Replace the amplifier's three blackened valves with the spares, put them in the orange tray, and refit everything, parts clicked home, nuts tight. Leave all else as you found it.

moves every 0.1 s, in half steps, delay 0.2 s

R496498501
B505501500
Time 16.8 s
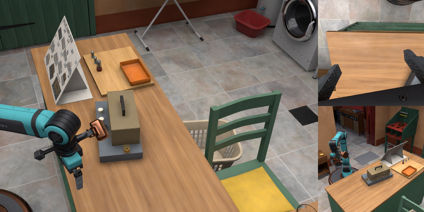C542 R438759445500600500440500580110

B517502500
B534503500
B547504500
B552505500
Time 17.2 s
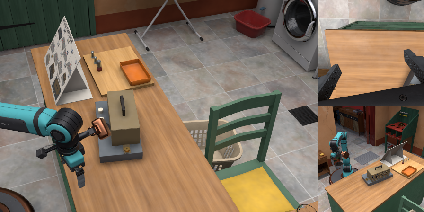C542 R445759451500600500440500580110

B550506501
B543505501
B529503500
hold
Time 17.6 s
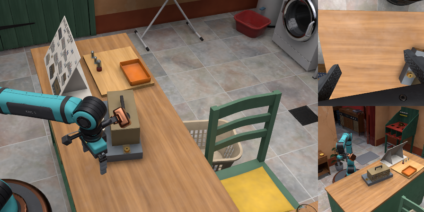C542 R459760464500600500440500580110

R494496496
hold
hold
hold
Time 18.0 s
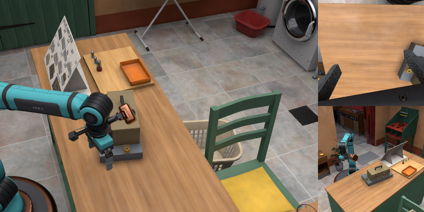C542 R460759465500600500440500580110

hold
hold
R490496527501496502500
R481496555503490503494
R468494598504484505500
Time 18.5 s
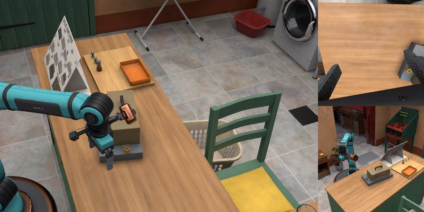C542 R460759466500600500440500580110

R457494627506480506491
R452490648507476508500
R450488655510474509496
R451490657510474511500
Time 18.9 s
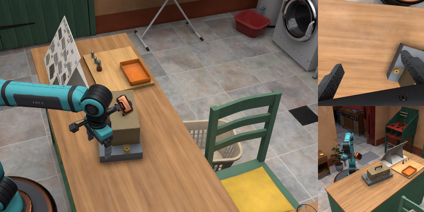C542 R455759486496600502432495573099

R449494658512474511496
R450500659512474511500
R448500662512474509496
R445496665513474508500
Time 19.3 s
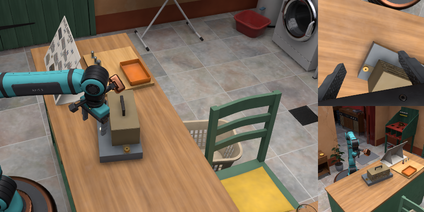C542 R448758509490599506423488563091

R445494665513474508496
R447490665513474508500
R451490663513476508495
R453492663515476507500
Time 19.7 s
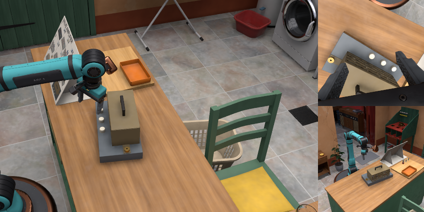C542 R439758540483598510414481547083

R455496662516476509496
R453494663516474509500
R452492665515474507496
R450490666517476507500
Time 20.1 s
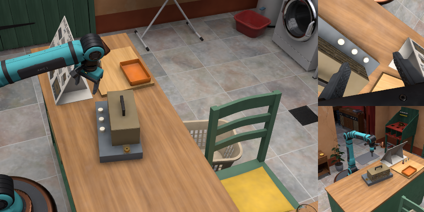C542 R431757567477596514409474533074

R450490666517476507496
R452488665517476507500
R452488665517476507496
R451488663517476507500
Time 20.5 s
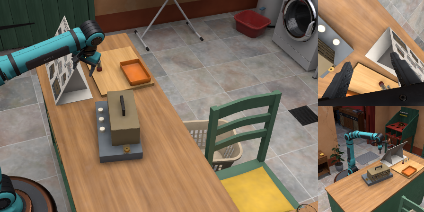C542 R424756595472594518407469516066

R450490659517476507495
R449492658519476506500
R450494655519476506496
R450496659521476505500
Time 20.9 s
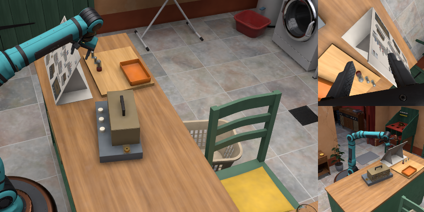C542 R417754619466592521406465502057

R451500659522476507497
R455508651526478514500
R461514632529482522500
R472520595531488529500
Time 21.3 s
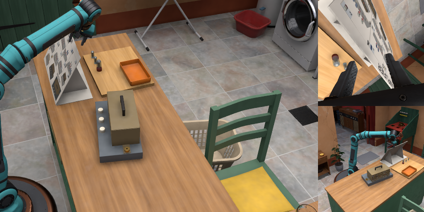C542 R407755649459587527409462483050

R479520556529496534500
R490514525522500526500
hold
hold
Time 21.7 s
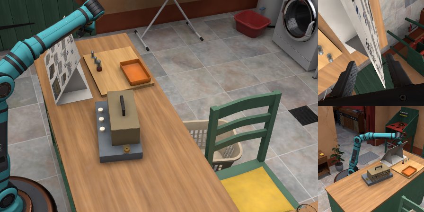C542 R403758662444574537417451471050

R499498498
hold
hold
hold
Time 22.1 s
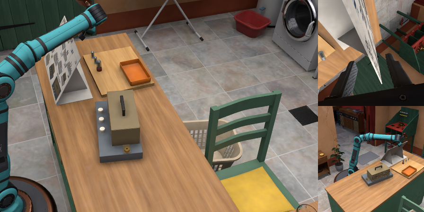C542 R403758662442572539418450471050

hold
R498496494
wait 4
R487512506500498500496
R476526515500498500493
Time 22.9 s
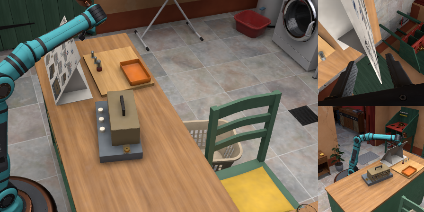C542 R403758662442572539418450471050

R464538523
R461540526500498500497
R462538526500498500500
R469534521
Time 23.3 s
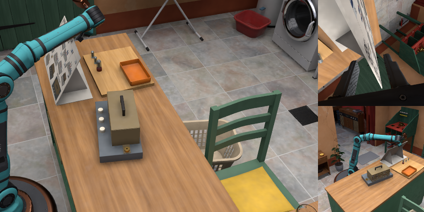C542 R397765666442572538419450470040

R479524514
hold
hold
hold
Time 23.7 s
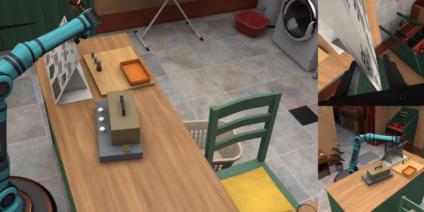C542 R394769669441572537419450469040

hold
R499496498500500500460
hold
hold
hold
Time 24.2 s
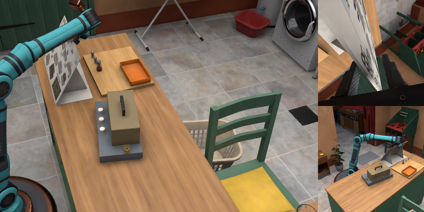C542 R394769669441572537419450469016

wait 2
R499490496
R499480496
R499470496
R501466496
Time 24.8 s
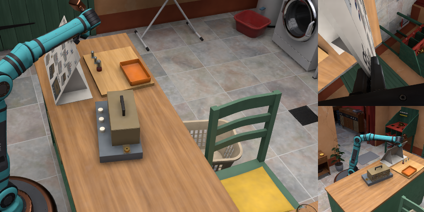C542 R394769669442572538419450469002

R501468497
hold
hold
hold
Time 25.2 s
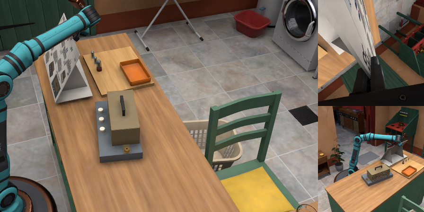C542 R394764669442572537419450469002

hold
R501468496
R502438493
R505396483
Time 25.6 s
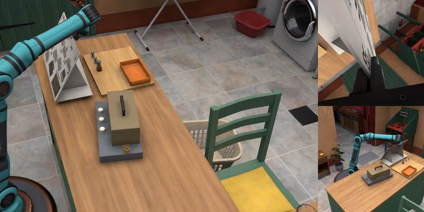C542 R394763669442572537419450469002

R508368474501502502500
R519352457501506502500
R528352441503510501500
R541364422503512501500
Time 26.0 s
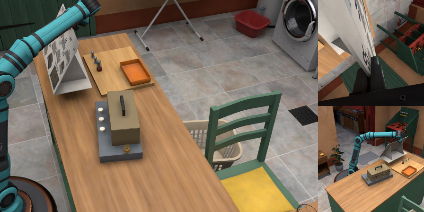C542 R397740664442572538418450471002

R547380405503514501500
R558404387500518500500
R565426371500524500500
R571446363500528500500
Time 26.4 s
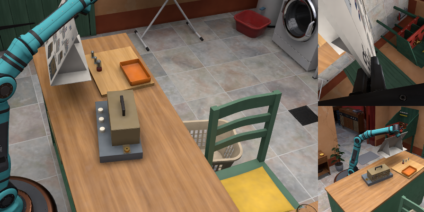C542 R405721649446572543416450479002

R575458362500530500500
R575470362500530500500
R572478361500532500500
R572484359500532500500
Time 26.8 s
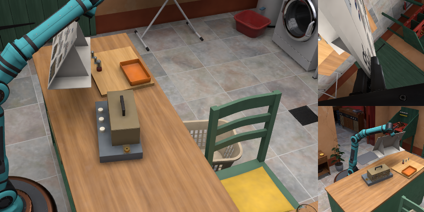C542 R418714626454572552414450493002

R573488358498534501500
R580494360498534501500
R585500362498536501500
R584504358500536500500
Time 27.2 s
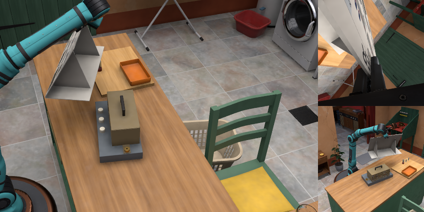C542 R429713605464572559414450508002

R582502353498536501500
R576498348498538501500
R574496347498538501500
R573496352500538500500
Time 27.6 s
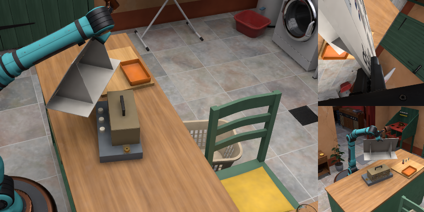C542 R445713577479572566419450529002

R576500353500538500500
R578500359500538500500
R578500359498536501500
R579498356498536501500
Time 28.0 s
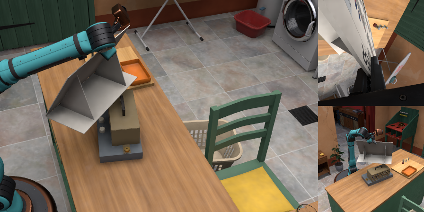C542 R456713556493572569426450544002

R580498352500534500500
R582498351500534500500
R580500352500532500500
R578502352500530500500
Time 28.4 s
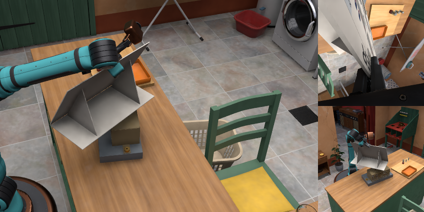C542 R471712528509572569438450560002

R577504350500528500500
R576506348500528500500
R576508348501528502500
R576516353501526502500
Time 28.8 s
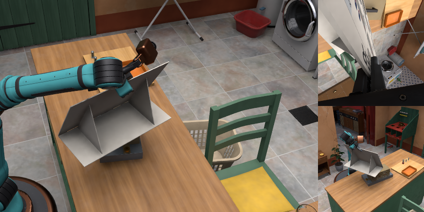C542 R483713506519572566447451569002

R575524355500524500500
R576536359500522500500
R574544360502520499500
R571562363503518501500
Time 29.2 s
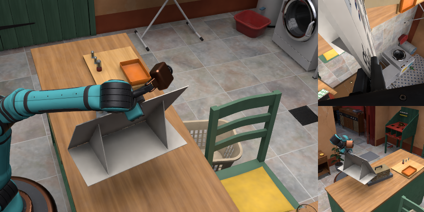C542 R496716481528572563458451576002

R567580369503514501500
R555598379500510500500
R547612392500508500500
R537624411
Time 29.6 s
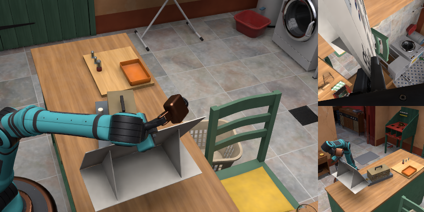C542 R509731456534572560465450579002

R529630431501504502500
R518630455
R510620475
R503596490
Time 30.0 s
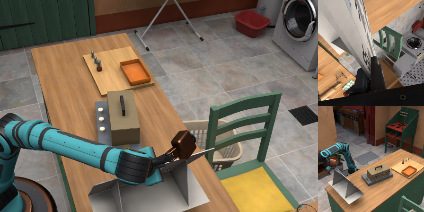C542 R514753445536572560466450580002

R500574500
R497552503
R496538501
R496522499
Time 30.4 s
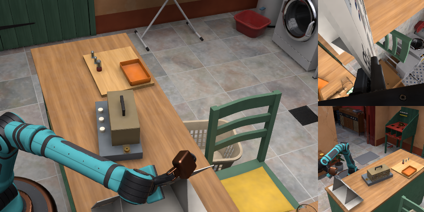C542 R515767444536572560466450580002

R496508499
hold
hold
hold
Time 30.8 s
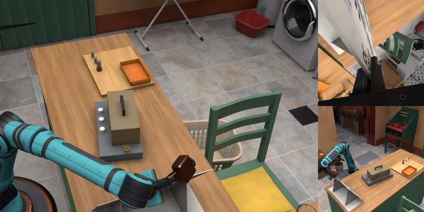C542 R515769444535572560467450580002

hold
hold
R495494504
hold
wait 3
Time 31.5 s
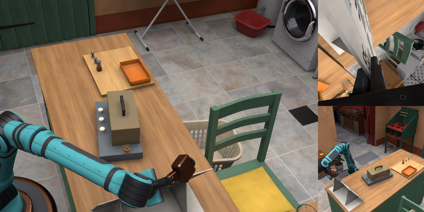C542 R514769445535572560467450580002

R496498499502500499537
hold
hold
R498498501500500500500
R496490495
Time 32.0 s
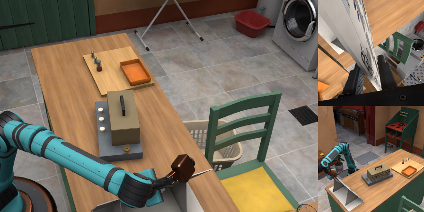C542 R514769445536572560466450580039

R488476485
R480462473500500500504
R476452466
R475450464
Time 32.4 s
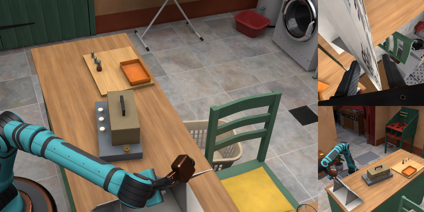C542 R513766442536572560467450580043

R476452466
R480464473
R487478486
R492490496500500500504
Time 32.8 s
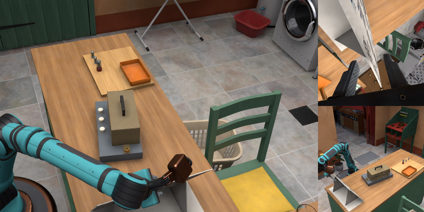C542 R510759437536572560467450580043

hold
R496496501500500500497
hold
hold
